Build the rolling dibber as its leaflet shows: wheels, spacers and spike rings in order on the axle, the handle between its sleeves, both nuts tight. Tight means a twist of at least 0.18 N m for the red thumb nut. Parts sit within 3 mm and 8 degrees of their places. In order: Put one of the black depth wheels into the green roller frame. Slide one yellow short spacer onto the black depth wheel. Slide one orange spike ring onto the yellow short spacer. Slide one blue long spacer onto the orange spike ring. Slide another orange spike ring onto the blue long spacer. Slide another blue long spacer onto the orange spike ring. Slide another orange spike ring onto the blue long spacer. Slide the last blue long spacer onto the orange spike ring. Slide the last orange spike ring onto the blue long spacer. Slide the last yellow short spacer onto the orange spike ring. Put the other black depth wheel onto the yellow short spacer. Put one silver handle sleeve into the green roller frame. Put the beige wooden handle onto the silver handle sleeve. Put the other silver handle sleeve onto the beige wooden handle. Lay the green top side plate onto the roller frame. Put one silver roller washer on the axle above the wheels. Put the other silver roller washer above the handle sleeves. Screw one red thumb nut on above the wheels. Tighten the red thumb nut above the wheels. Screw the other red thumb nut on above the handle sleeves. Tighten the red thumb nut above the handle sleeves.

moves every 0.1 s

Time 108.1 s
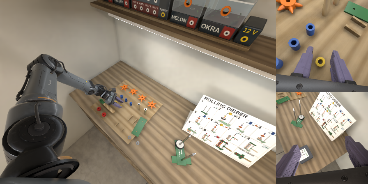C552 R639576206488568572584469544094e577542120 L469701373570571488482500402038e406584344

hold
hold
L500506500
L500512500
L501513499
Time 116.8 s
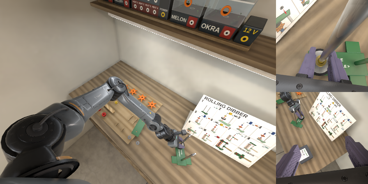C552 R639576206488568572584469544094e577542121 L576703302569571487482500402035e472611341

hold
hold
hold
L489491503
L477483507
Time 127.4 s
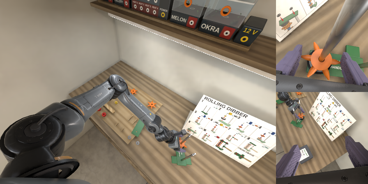C552 R639576206488569572584469544094e577542120 L575700302571571496494501400081e474609342

hold
hold
L500500500
hold
hold
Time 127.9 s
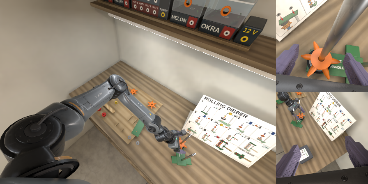C552 R639576206488568572584469544094e577542120 L575700302570571496494501400094e474609342

L488492501
L476483503e481486513
L469481506
L468483508500500500460
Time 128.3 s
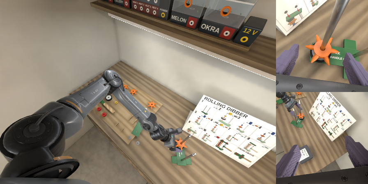C552 R639576206488568572584469544094e577542120 L566694303570571496494501400094e466604346

L462487514500501500460
L458490522500501500460
L456495527500501500500
L455498529500502500500
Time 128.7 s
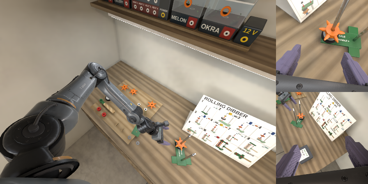C552 R639576206488568572584469544094e577542120 L548690312570571496493501400079e447598351

L454500529500502500460
L455501528500501500474
L456501528499501500500
L455500528499502500500
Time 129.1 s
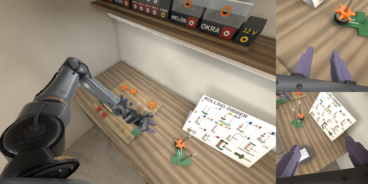C552 R639576205488568572584469544094e577542120 L527690324570571494491501400038e426591351

L457500530
L459500531500501500500
L460500534500501500500
L461500538500502500500
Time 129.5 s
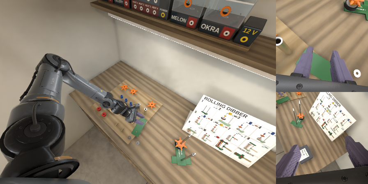C552 R639576206488568572584469544094e577542120 L511690336570571492489500401038e410584346

L464502540
L468504542500501500500
L472504543500501500500
L474502544500501500500
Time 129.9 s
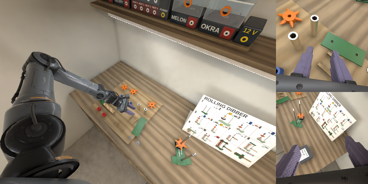C552 R639576206488568572584469544094e577542120 L493691356570571491487500401038e404580343

L474503544500502500500
L473504544
L473503545500501500500
L473502546500501500500
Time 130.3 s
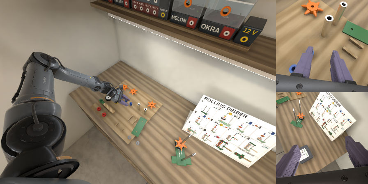C552 R639576206488568572584469544094e577542120 L481692376570571489484500401038e404581344

L475503546501501500500
L477505543501501500500
L480509535500501500500e522515508
L485512525
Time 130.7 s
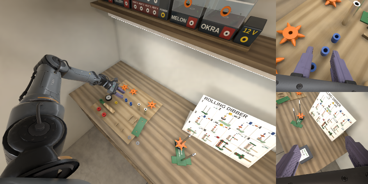C552 R639576206488568572584469544094e577542120 L470694394570571488482500402038e412586347

L494507513
L497504502
hold
hold
